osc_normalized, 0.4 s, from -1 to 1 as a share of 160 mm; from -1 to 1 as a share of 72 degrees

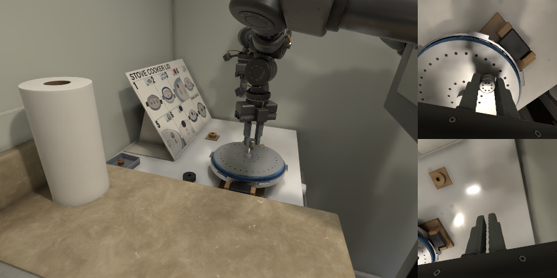R 579 -257 161, 0 0 -100, 0 -100 0, 6. L 474 -8 86, 0 0 -100, -79 -61 0, 24. Base. Camera 360 645 391, 33 -84 -43, -92 -38 4

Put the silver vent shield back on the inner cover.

[0.000, 0.000, 0.000, 0.000, 0.000, 0.000, 0.85, 0.000, 0.007, -0.015, 0.000, 0.000, 0.000, 1.00, 0.000, 0.000, 0.000]
